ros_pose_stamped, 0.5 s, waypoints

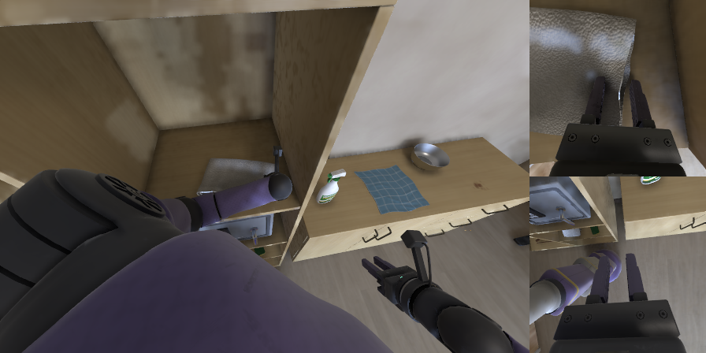R 272 -125 1300, 43 44 -79, 71 -71 0, 20. L 358 212 1242, 45 40 -80, 46 -87 -18, 30. Head 35 55. Camera 74 40 1748, 47 33 -82, 57 -82 0
right_pose: {position: {x: 0.2723, y: -0.1248, z: 1.3002}, orientation: {x: -0.873, y: -0.362, z: -0.301, w: 0.126}}
right_gripper: {position: 0.0196}
left_pose: {position: {x: 0.3581, y: 0.2122, z: 1.2423}, orientation: {x: -0.926, y: -0.201, z: -0.278, w: 0.157}}
left_gripper: {position: 0.0303}
head: {pan: 0.609, tilt: 0.960}

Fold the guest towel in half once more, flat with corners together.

right_pose: {position: {x: 0.2726, y: -0.1244, z: 1.3002}, orientation: {x: -0.873, y: -0.362, z: -0.301, w: 0.126}}
left_pose: {position: {x: 0.3557, y: 0.2152, z: 1.2387}, orientation: {x: -0.926, y: -0.201, z: -0.278, w: 0.158}}
left_gripper: {position: 0.0223}
